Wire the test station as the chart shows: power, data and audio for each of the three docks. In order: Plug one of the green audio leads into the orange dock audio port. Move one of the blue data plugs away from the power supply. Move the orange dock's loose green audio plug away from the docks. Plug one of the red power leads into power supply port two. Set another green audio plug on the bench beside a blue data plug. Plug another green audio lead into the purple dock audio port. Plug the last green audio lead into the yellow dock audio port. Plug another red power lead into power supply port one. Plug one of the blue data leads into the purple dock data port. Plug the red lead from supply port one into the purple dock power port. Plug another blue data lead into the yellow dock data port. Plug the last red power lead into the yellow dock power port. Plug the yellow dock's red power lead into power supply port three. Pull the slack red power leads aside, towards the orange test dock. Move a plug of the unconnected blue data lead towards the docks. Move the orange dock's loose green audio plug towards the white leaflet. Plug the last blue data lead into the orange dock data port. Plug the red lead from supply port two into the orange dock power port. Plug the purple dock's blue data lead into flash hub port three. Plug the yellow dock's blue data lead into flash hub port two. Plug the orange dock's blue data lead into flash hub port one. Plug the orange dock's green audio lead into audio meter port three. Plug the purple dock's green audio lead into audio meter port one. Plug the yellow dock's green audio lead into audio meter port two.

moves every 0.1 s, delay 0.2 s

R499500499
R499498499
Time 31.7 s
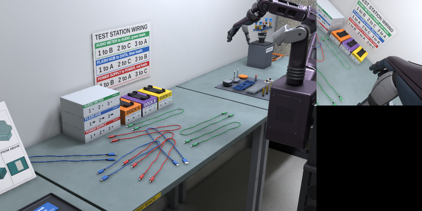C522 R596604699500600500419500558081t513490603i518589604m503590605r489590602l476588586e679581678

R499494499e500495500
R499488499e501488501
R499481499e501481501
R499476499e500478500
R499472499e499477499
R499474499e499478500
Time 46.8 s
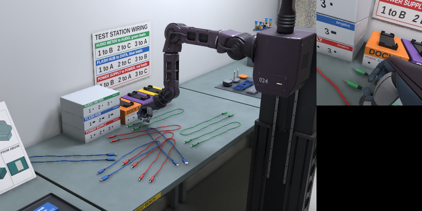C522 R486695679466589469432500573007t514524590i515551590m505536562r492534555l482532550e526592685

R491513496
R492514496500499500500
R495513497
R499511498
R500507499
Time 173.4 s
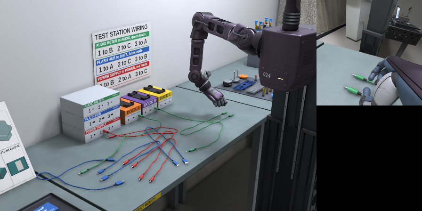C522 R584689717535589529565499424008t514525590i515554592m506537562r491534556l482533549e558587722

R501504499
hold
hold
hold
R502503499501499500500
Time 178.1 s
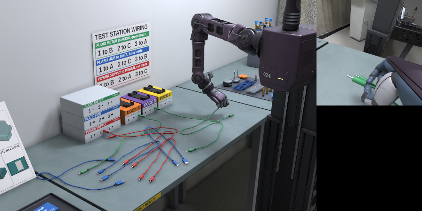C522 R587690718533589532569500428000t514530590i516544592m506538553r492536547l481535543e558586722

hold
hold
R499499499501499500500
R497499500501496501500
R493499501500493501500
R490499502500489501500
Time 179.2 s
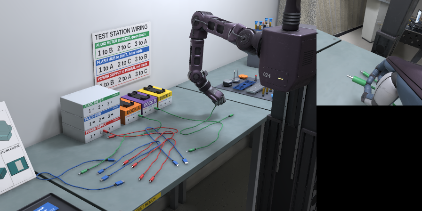C522 R581688721524589538583501444000t514530590i516544592m506538553r492536547l481535543e557585721

R483499505500481502500
R483499505500481501500
R483499505500481501500
R483498506500481501500
R483498506499481502500
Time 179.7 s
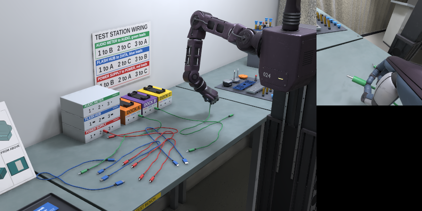C522 R572688724508590543597503474000t514530590i516544591m506538553r492536547l481535543e556585720

R483498506499481502500
R483498506500481501500
R484498506500481501500
R483499506499481501500
R483498507499481501500
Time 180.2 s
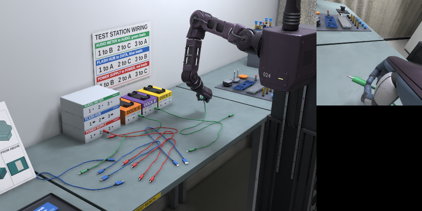C522 R563687728492590542600505508000t514530590i516544591m506538553r492536547l481535543e556585720

R483498507499481501500
R483498506499481501500
R483498506499481501500
R483498506499481501500
R483499507499481501500
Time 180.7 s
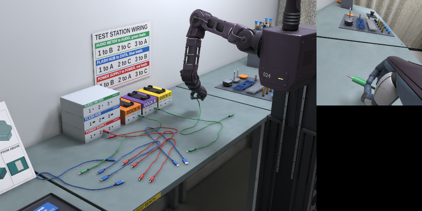C522 R553686731477591535591507541000t514530590i516544591m506538553r492536547l481535543e555583720

R484500507499483501500
R484502508499484501500
R484506508499487500500
R485511508500490500500
R486516509
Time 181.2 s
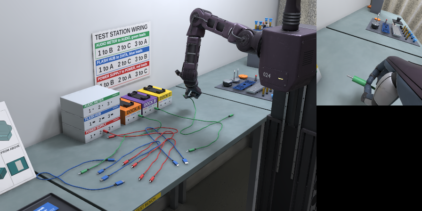C522 R544687735467591523574510567000t514530590i516544591m506538553r492536547l481535543e555582720

R488519509500498501500
R490518507500499500500
R492515505t501507497i501494497
R494511504t501505498i501495498l501500499
R496507503
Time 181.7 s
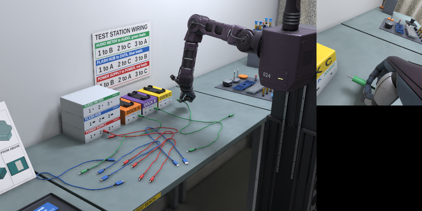C522 R537695740465591520567510574000t514530590i516544591m506538553r492536547l481535543e553590719

R498503501
Ri501495497
Rl500500501
hold
hold
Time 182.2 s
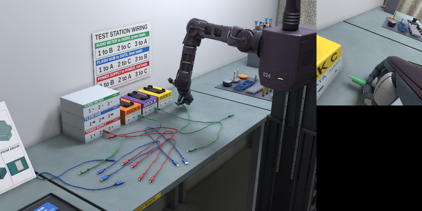C522 R535698742465592520567510574000t515530590i516544592m506538553r492536547l482535543e552593718

R499500501
R496500503499499500500
R494501505
R492501507499499500500
R492501506
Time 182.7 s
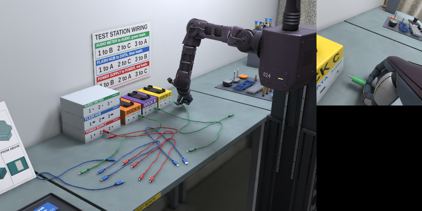C522 R534699743465592519566510574000t515530590i516544592m506538553r492536547l482535543e552593718

R493500505
R495499503
R495499503
hold
R498499500
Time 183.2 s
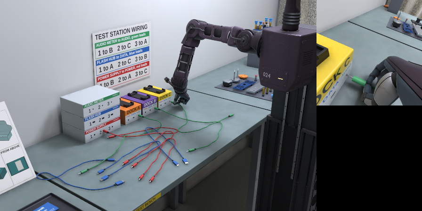C522 R530699746465592518566511574000t515530590i516544592m506538553r492536547l482535543e552594718

R498499500
hold
Rt501507497i501494496
Rt501508497i501493496l500500499
Rt501509496i502492495
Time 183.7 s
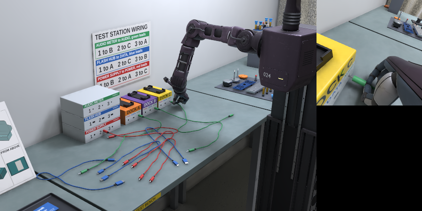C522 R529699746465592518566511574000t515530590i516544592m506538553r492536547l482535543e551595718

Rt502513493i503489492
Rt502516490i503485489
R500499501
R499499502
R498499503i503485489m500500499
R496499503
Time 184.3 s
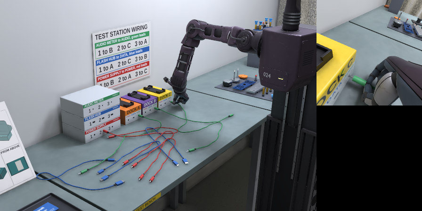C522 R529699746465592518566511574000t514531590i516544592m506538553r492536547l481535543e551595718

R494499503
R493499504
R493499504
R491499505
hold
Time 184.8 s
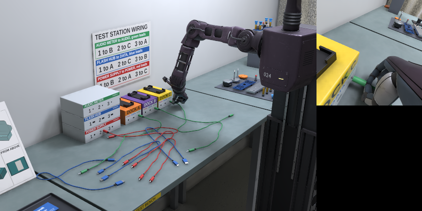C522 R528699747465592518566511574000t514531590i516544592m506538552r492536547l481535543e551595718

R492500503
hold
hold
R494499502
R496499501t502514492i503487491
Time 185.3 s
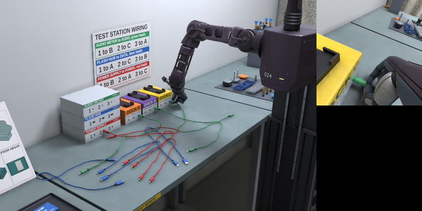C522 R527699748465592518566511574000t514531590i516544592m506538552r492536547l481535543e551596718

R499499500t502512493i502488492
R501499499t502511494i502489493
R503499498
R503499497i502490494
R503499497t501509496i501492495
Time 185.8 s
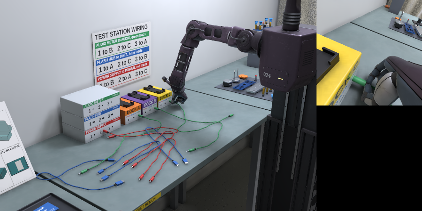C522 R527699748465592518566511574000t514531591i516544592m506538552r492536547l481535543e551595718

Rt501508496
Rt501509496
Rt500510495i501491494
Rt500510495
R501499499
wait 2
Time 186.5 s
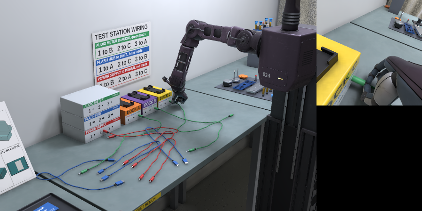C522 R528699748465592518566511574000t515531591i517544592m506538552r492536547l481535543e551595718

hold
R501499499
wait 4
R502499498t500506496i500495496m500500503r500500501l500500501
R503499497t500499498i500504498m500498506r500499503l500499503
Rt500495499i499509499m499499506r500498505l501498506
Ri499510500l501499504
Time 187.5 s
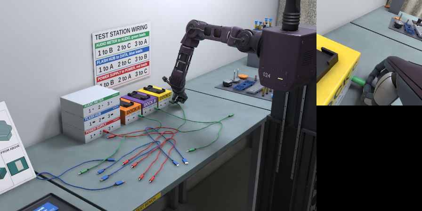C522 R528699748465592518566511574000t515530591i516544592m506537554r492536548l481535543e551595718

Rt499496501m500501505
Rt500498501m500500504r500500502l500500501
Ri500500501l500500501
R500500499r500500502l500500501
Ri500499500r500500502l500500501
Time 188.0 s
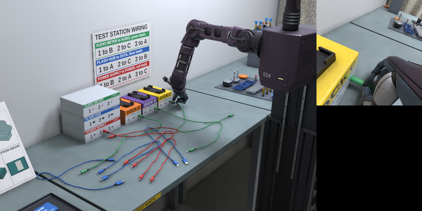C522 R528699747465592518566511574007t515526590i515554591m505536562r492534553l482533548e551595718

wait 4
R501496498
R503491497
R507483494
R511477491
R514472488
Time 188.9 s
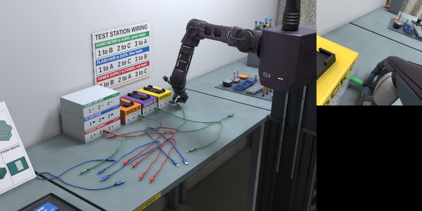C522 R529698747465592518566511575007t515525591i515553592m505536562r492534555l482533549e552593718

R515472487
R513477488
R509485492
R504493496
hold
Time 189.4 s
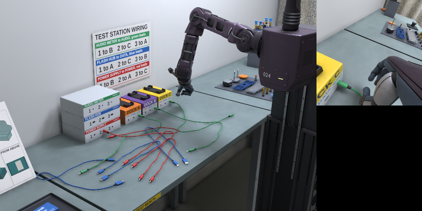C522 R535685742464592518566511575007t515525591i515553591m505536562r492534555l482533549e555580719

hold
B501500501
R501499498 B505502507
B514504518
B524508530
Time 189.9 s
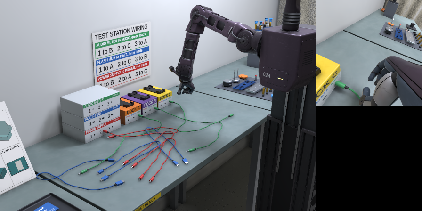C522 R536683741464592518566511575007t515525591i515553591m505536562r492534555l482533549e556578719

B533511543
B541514553
B547517562
B553520569
B555521573
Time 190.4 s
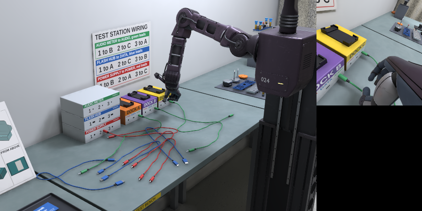C522 R516683714463592513556511582007t515525591i515553591m505536562r492534555l482533549e539578695

B557522576
B556521575
B556521573
B552519568
B546517561
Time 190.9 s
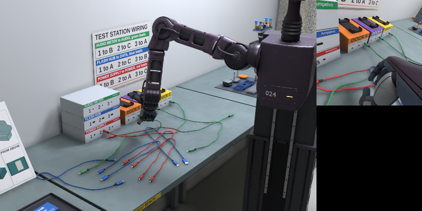C522 R484683641460592501528511595007t515525591i515553591m505536562r492534555l482533549e513578636

B540514552
B532511541
R501500502 B522507528
B512504516
hold
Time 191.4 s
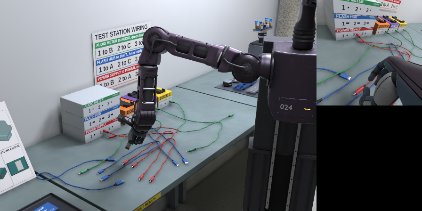C522 R475683589461592494509510599007t515525591i515553591m505536562r492534555l482533549e505578587

hold
hold
hold
hold
hold
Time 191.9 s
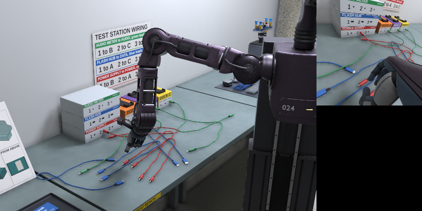C522 R475683586461592493507511599007t515525591i515553591m505536562r492534555l482533549e504578580

hold
hold
R502500500500498500500
R503500501500496500500i500501500
R504500502501493501500
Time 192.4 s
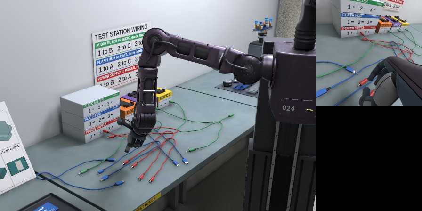C522 R475683586461592493507511599007t515525591i515553591m505536562r492534555l482533549e504578580

R505499504501491501500
R506500505502487501500
R507500506502484501500
R507501507502483502500
R507500507501482502500
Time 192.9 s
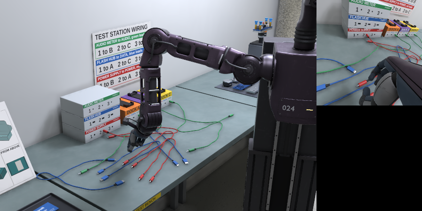C522 R477684587462592488490509599008t515525591i515554592m505536562r492534555l482533549e504578580

R508500506501482502500
R508500507502482502500
R508501507502482502500
R508501507501482502500
R508501506500481502500
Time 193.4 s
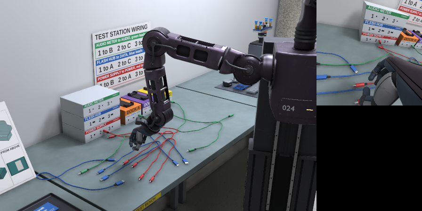C522 R481684591464591479459505591008t515525591i515554592m505536562r492534555l482533549e504578581

R508501506500482502500
R507500506501482502500
R507501506501482502500
R507503506500483502500
R506505505500484502500
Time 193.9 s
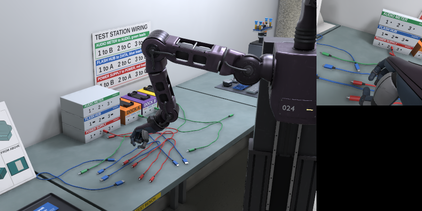C522 R484685594470590469432503573008t515525591i515554592m505536562r492534555l482533549e504582581

R505510504500487502500
R505514503500490502500
R504517501500494501500
R502517500500497501500
R501514500
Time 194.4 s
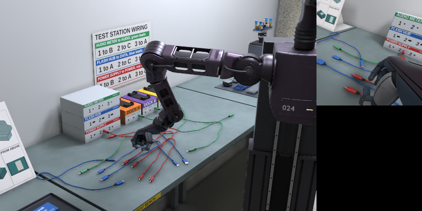C522 R487690597475589462416500555008t515525591i515554592m505536562r492534555l482533549e502591580

R501509500
R501504499501500500500
hold
hold
hold
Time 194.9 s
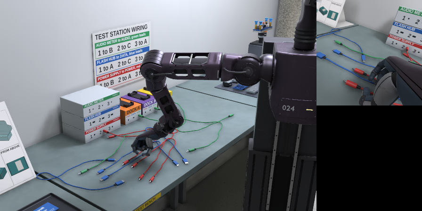C522 R487695597476589462415500553008t515525591i515554592m505536562r492534555l482533549e502599579

R498502498500499500500
R496506495500498500500
R493511493500497500500
R492513492500497500500
R494513493
R497513495500499500500
